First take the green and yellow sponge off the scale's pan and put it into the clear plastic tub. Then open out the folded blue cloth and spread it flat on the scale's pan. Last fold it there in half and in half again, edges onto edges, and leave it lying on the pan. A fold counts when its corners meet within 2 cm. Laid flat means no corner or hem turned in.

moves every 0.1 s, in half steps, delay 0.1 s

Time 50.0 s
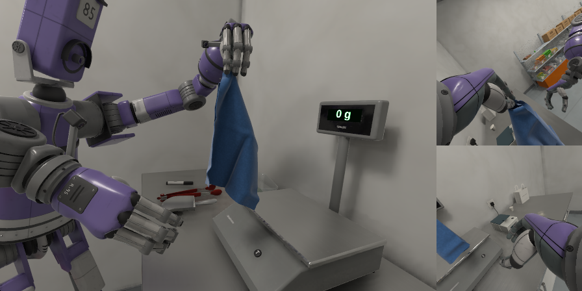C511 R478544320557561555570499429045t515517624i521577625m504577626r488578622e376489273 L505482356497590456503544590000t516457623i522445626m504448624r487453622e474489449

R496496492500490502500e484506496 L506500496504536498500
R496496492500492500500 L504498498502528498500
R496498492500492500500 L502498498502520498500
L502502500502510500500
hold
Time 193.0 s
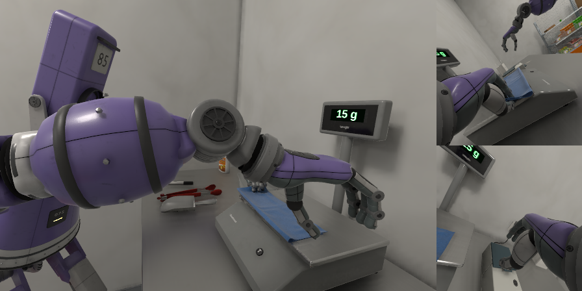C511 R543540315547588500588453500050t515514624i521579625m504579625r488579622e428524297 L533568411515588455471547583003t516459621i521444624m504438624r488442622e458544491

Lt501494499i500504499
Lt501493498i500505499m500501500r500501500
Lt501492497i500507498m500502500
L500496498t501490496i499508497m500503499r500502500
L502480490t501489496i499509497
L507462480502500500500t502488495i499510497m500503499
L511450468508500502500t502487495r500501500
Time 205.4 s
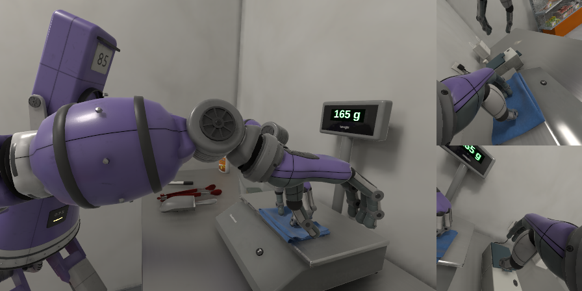C511 R543540315547588500588453500050t515514624i521579625m504579625r488579622e428524297 L546567365501600497467503594036t515479624i521427625m504427625r487428622e485531437

L520502513
L520502513
L520502513
L520502511
Lt500501500
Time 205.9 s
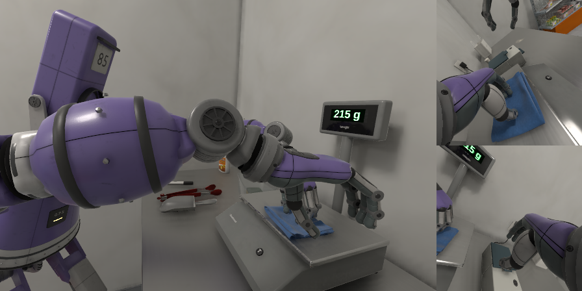C511 R543540315547588500588453500050t515514624i521579625m504579625r488579622e428524297 L551567368501600497467503594036t515478624i521427625m504427625r487428622e485532434

L504502502
hold
hold
L502480500
L500458500498500500500t499501500
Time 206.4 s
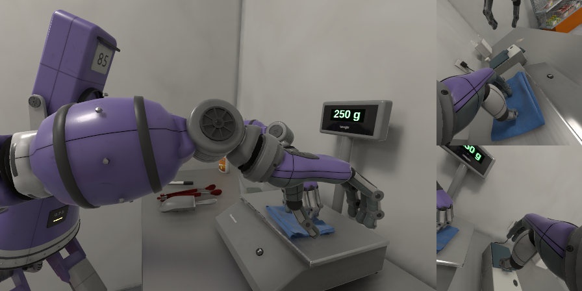C511 R543540315547588500588453500050t515514624i521579625m504579625r488579622e428524297 L552567369501600497467503594036t515478624i521427625m504427625r487428622e485532432

L490434490492500498500e494468504
L480420481486500496500e494466518
L475416475482500494500e493466526
L475424473482500494500
L481438477484500496500
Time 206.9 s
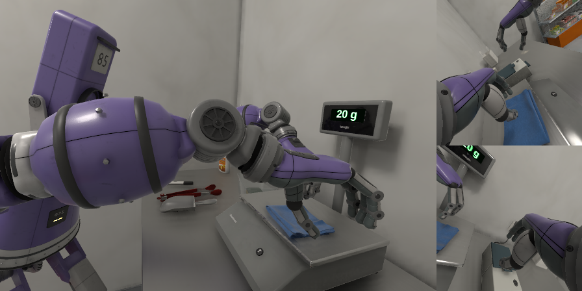C511 R543540315547588500588453500050t515514624i521579625m504579625r488579622e428524297 L548548365505599487467514593037t515479624i521427625m504427625r487428622e484525434

L484456484488500498500
L492478492494500498500
hold
L500500500
hold
R500500498500500498500
R498506492502498492500
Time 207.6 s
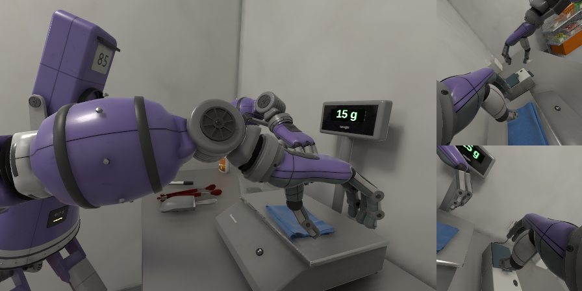C511 R543540315547588500588453500050t515514624i521579625m504579625r488579622e428524297 L546540361507598480467521592037t515479624i521427625m504427625r487428622e483522437

R494514484502496486500
R491522476503494480500
R489526470501492474500
R487530466503492470500
R487532464503490468500
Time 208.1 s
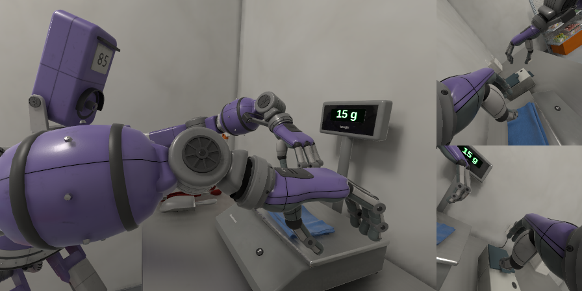C511 R542544310559581503581441503050t515514624i521579625m504579625r488579622e422530289 L546540361507598480467521592037t515479624i521427625m504427625r487428622e483522437

R487532466503490468500
R487532466503490468500
R489532466503492468500
R491530466503492470500
R493524472503494478500
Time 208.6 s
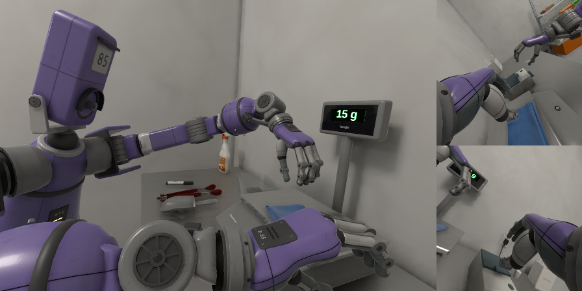C511 R539551302579560511560420507050t515514624i521579625m504579625r488579622e414550281 L546540361507598480467521592037t515479624i521427625m504427625r487428622e483522437

R494516482500496484500
R496508490
hold
hold
hold
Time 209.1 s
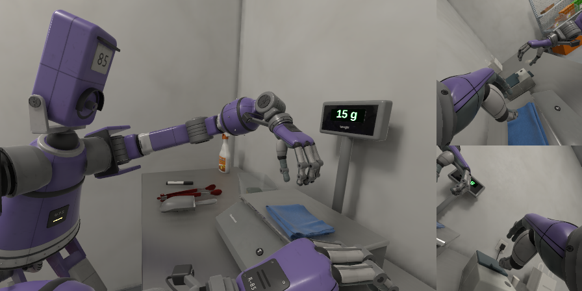C511 R538554298585550514549413508050t515514624i521579625m504579625r488579622e412559281 L546540361507598480467521592037t515479624i521427625m504427625r487428622e483522437

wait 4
L484492512498494500500t500506500i500494500m500494500r500493500
L461482527496488498500t500511500i500489500m500489500r500488500
R500498502 L439472542494482496500t501516500i500484500m500484500r500486500
L423468552492478496500t501514500i500486500m500486500r500486500
L417466554492476496500e455486609
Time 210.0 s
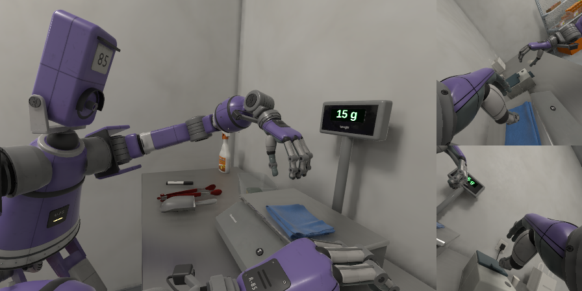C511 R538554298585550514549414508050t515514624i521579625m504579625r488579622e412559281 L539537366511597479460524589057t515489624i521417625m504417625r487417622e480521450

L415466554492476498500t500504500e452486595
L415466554492478498500e456500581
L421468550492478498500e466516563
L439474540494482498500e479522543
L459482527496488500500
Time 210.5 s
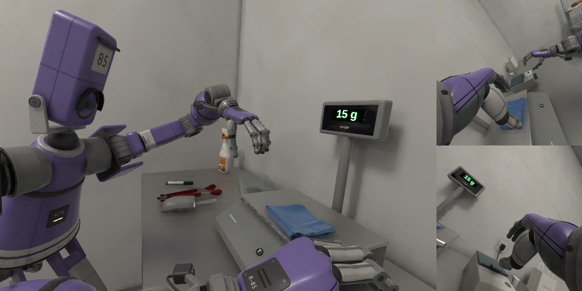C511 R538554298585550514549413508050t515514624i521579625m504579625r488579622e413559281 L517528380520594474443533576075t515498624i521408625m504408625r487408622e468521474

L478492513
L492498506500498500500
L498500500
hold
hold
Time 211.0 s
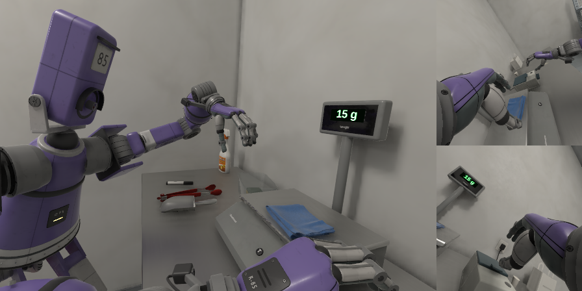C511 R538554298585550514550414508050t515514624i521579625m504579625r488579622e413559281 L512525384523594474439535571075t515498624i521408625m504408625r487408622e466523478

hold
hold
hold
hold
hold
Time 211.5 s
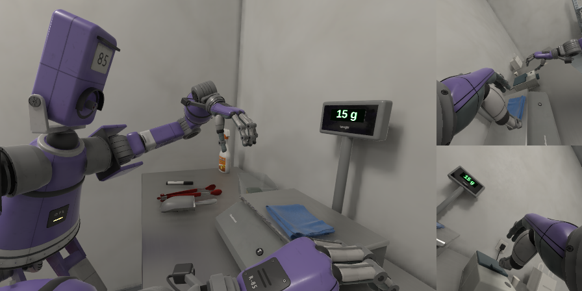C511 R538554298585550514550414508050t515514624i521579625m504579625r488579622e413559281 L511525384522594474439535572075t515498624i521408625m504408625r487408622e466523478

hold
hold
hold
hold
hold
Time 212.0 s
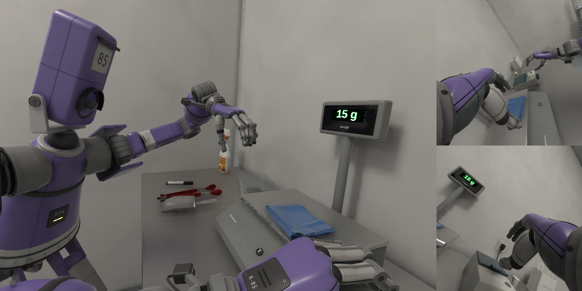C511 R538554298585550514550414508050t515514624i521579625m504579625r488579622e413559281 L511525384522594474439535572075t515498624i521408625m504408625r487408622e466523478

done
